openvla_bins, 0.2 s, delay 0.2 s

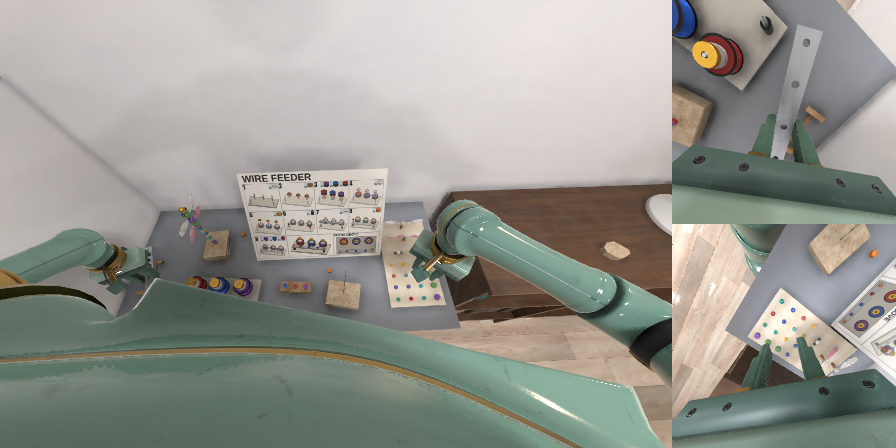R 218 113 549, 0 52 86, -80 -51 31, 36. L -546 155 653, 0 51 86, -90 38 -22, 24. Base. Head 12 59. Camera 722, 0 -52 -86

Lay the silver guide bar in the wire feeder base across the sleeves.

128 128 128 128 128 128 81 149 132 118 128 112 104 0 128 128 128 128 128
